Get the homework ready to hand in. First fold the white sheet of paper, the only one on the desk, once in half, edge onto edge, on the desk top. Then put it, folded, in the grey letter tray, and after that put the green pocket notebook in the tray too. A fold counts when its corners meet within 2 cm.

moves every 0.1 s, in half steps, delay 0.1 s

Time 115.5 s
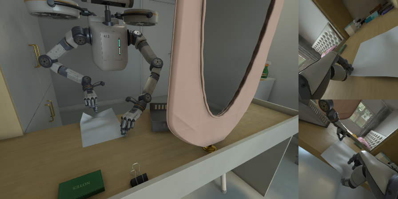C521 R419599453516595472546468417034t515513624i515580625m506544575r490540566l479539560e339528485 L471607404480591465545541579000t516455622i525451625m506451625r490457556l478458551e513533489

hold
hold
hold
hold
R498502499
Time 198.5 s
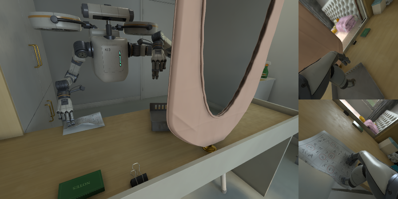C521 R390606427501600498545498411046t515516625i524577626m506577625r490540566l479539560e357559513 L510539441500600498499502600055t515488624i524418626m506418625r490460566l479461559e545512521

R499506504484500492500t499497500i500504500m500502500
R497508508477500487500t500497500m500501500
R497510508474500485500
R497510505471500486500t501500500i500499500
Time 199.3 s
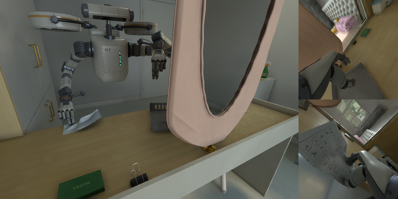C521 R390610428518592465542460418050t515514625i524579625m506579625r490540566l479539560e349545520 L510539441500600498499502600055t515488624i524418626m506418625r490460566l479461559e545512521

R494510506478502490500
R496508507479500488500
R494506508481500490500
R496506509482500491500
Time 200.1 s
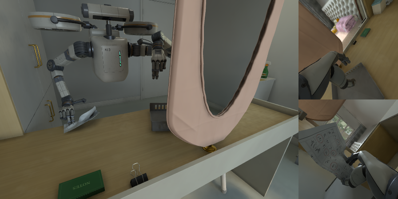C521 R389612431530575441534434433049t515515625i524579625m506579625r490540566l479539560e337539503 L510539441500600498499502600055t515488624i524418626m506418625r490460566l479461559e545512521

hold
hold
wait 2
R502498494507500504500
R502494489516500508500
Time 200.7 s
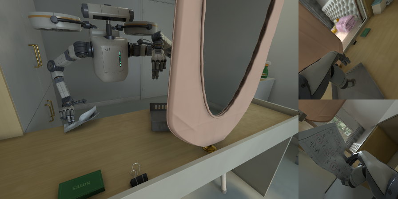C521 R389612431531574440533432434049t515515625i524579625m506579625r490540566l479539560e337540503 L510539441500600498499502600055t515488624i524418626m506418625r490460566l479461559e545512521

R503492488523500513500
R506492487527500513500
R507490490526500512500
R507490490523500513500
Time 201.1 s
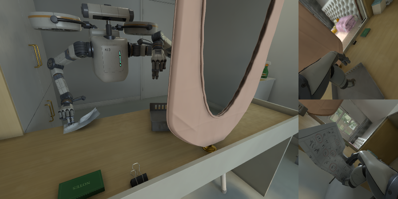C521 R389611429524585453538447424049t515514625i524578625m506579625r490540566l479539560e336537506 L510539441500600498499502600055t515488624i524418626m506418625r490460566l479461559e545512521

R508490491521498512500e588562587
R510488492524496511500i501501499e613580575
R506492494527498513500e597574535
R504494493530500513500i500501500e562560498
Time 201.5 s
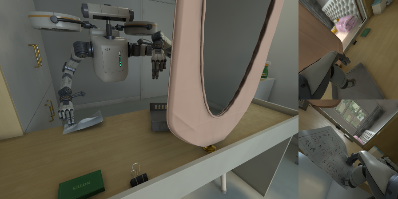C521 R391609428516593468543464417049t515514625i524578625m506579625r490540566l479539560e353548522 L510539441500600498499502600055t515488624i524418626m506418625r490460566l479461559e545512521

R505494489530500513500t500501500e521542468 L500500500
R507492486527500513500t500505500i499498501m500498500r500500499l500500499e502534453
R508494484524500514500t500510499i499495500m500496499r500500497l500500498e495532449
R507496486518500509500t501512498i499494499m500494499l501500497
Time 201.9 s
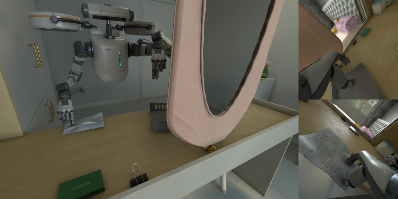C521 R391607426506599489545487412048t515515625i524579625m506578625r490540566l479539560e361559517 L510539441500600498499502600055t515488624i524418626m506418625r490460566l479461559e545512522

R507496486511500505500i500494499m500495499r500500497l501501497
R506494492503500502500t500503500r500500497
R501490498496500499500t500499501l501501498
R499482502491500496500t499491501i500504501m500504501r500500502l500499502
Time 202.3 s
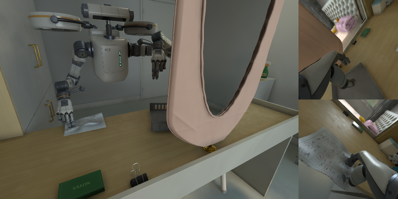C521 R392606424501600498545498411031t516526623i523572625m506573624r490540562l479540556e360563509 L510539441500600498499502600055t515488624i524418626m506418625r490460566l479461559e545512522

R501476503490500493500t499491501i500506501m500505501r500499503l500500502
R501474506486500493500l500500502
R503470507481500490500r500500502l500500502e495472537
R505470511477500487500e482458541
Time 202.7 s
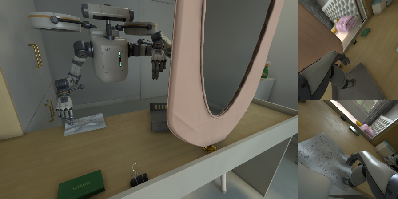C521 R393602424505600491545490411042t515519624i523576625m506576625r490539564l479539557e360560514 L510539441500600498499502600055t515488624i524418626m506418625r490460566l479461559e545512522

R506468513474500488500e485454545
R506468516473500487500r500501501e491454547
R507468514474500485500
R503478509482500491500
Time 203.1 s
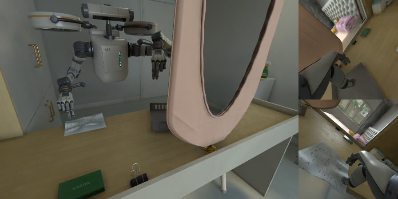C521 R394594426515595471543467416045t515517624i523577625m506577625r490540566l478539559e357551524 L510539441500600498499502600055t515488624i524418626m506418625r490460566l479461559e545512522

hold
hold
hold
R511502505504494498500t500496500i500504500m500504500
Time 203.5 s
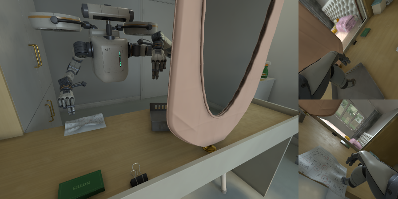C521 R395591427519591463542459419045t515517624i523577625m506577625r490540566l478539559e356546527 L510539441500600498499502600055t515488624i524418626m506418625r490460566l479461559e545512521

R524504511509486497500
R535504516515476496500
R544504517518470495500e470506458
R549506520521470494500e486520460
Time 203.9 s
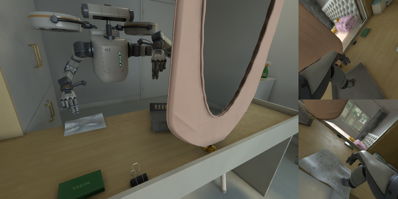C521 R400592429524593472549463421052t514513624i523581625m506581625r490540566l478539559e351545522 L510539441500600498499502600055t515488624i524418626m506418625r490460566l479461559e545512521

R551506521522470496500e483520453
R549506520521470497500
R550506519521472497500
R550506519521472497500
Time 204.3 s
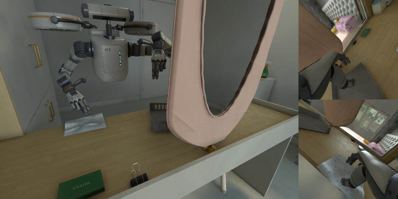C521 R411593435531595493566474429053t514513624i523581625m506581625r490540566l478539559e347549512 L510539441500600498499502600055t515488624i524418626m506418625r490460566l479461559e545512522

R549506520520472499500t501499500m500501500
R543512519519476501500
R536520514517482504500t500499500
R521526509511488505500
